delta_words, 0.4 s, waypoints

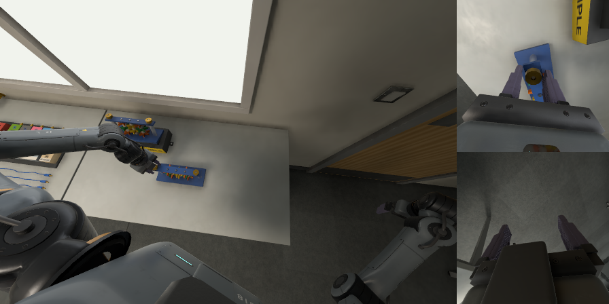R 675 665 -24, 28 95 -17, 78 -33 -53, 94. L -365 725 201, 0 100 0, 54 0 84, 40. Base. Head 28 69. Camera 847, 0 93 36, 100 0 0

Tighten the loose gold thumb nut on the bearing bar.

R right 0 tipaway 0 L up 1 ccw 51 B500500500
